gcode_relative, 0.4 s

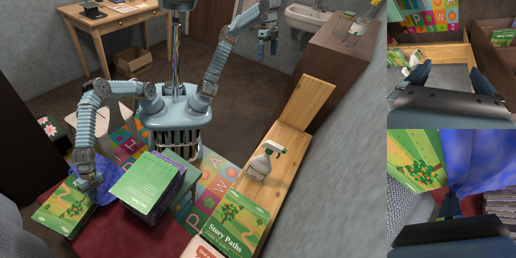R 681 -419 559, 47 3 -88, -63 71 -32, 2. L 206 452 1011, 29 17 -94, -50 87 0, 94. Camera 1108 -85 1476, -66 14 -73, 13 99 7

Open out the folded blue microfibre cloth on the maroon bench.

T1 G91 G1 X11.6 Y-9.0 Z-2.7 A-1.1 B-1.2 C-0.4 S2.6
